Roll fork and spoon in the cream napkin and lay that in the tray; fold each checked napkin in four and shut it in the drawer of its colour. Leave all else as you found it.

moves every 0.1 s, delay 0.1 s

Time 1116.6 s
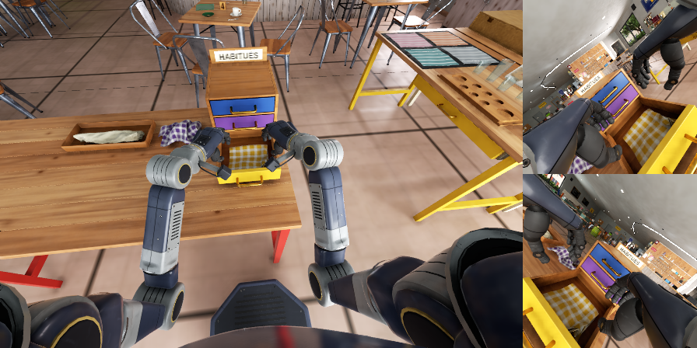C555 R504612361480591537457458580033t515524624i521571625m504572625r487572622l473574610e538627267 L464611354512589544476546414040t515481624i521426626m504426625r487425622l472424609e439628252 E494554

R500499508496500498500t501511498i499494499m500496499r500496500l499496500 L481495492
R500500507496500498500t500501500i500499500m501500500 L480494492501499500500
R498501507495500497500t500506499i500496499m500498500r500496500l500496500 L479493492
R496503507495499497500t499497501i500499500m500498500 L478494491
R496506508495498497500t500502500m500499500r500497500l500496500 L477494491501500500500
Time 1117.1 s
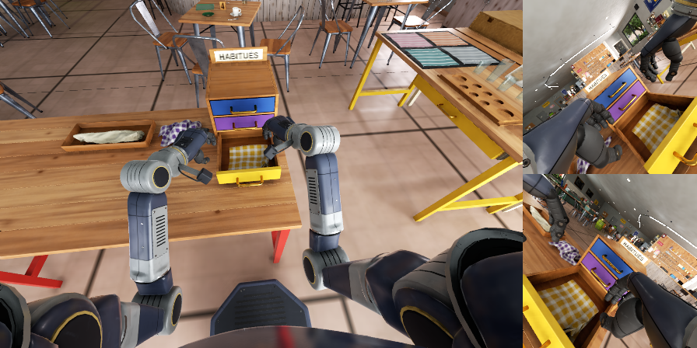C555 R503613366484594529455467583022t516530623i521566625m504569625r487567622l472569610e535624275 L453608350512588546477547415040t515481624i521426626m504426625r487425622l472424609e439629249 E494554

R495508508494498496500t501510497i500494499m500497499 L478494491
R494509508494498496500t500502501i500497501m500496501r500496500l500496500 L479494492501499499500
R492511508494498496500i500497501r500497500 L479494492
R492512508493498496500t499497502i500498501m500496501r500496500l500497500 L479494492
R492512507493498496500i500498499m500499499 L481494492501500500500
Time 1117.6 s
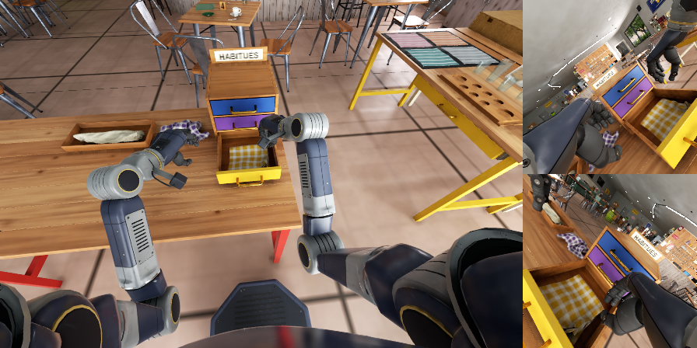C555 R500618370490598517450480584016t515533624i521562626m504565626r487562622l472564610e532620282 L442605346512587547478549415040t515481624i521426626m504426625r487425622l472424609e438629248 E494554

R492512507494498496500t500508498i500495499m500497499r500497500l500497500 L483495492501499500500
R492511507495498496500t500503500i500497500m500496500 L485496493
R492511506495498497500t500505499i500498500m500498500r500497500l500496500 L486495494
R493510505495498497500t501512496i500493498m500496499 L489496495
R495509504495498497500t500502501i500496500m500495500r500495500l500494500 L491497496
